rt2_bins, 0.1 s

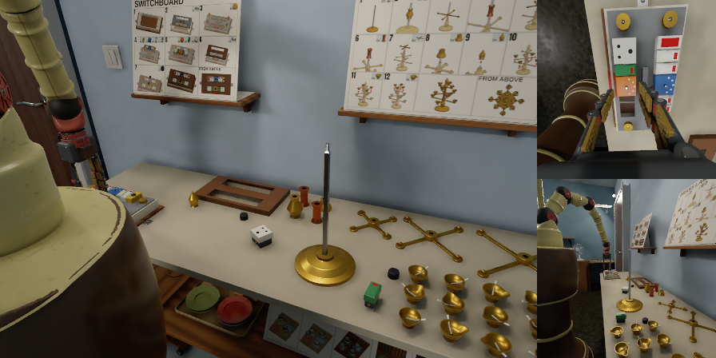R 513 343 92, 0 0 -100, 98 -18 0, 51. Base. Camera -246 -476 593, 85 28 -45, 28 -96 -5

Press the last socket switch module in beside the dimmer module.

0 125 114 130 128 128 128 145 128 128 128
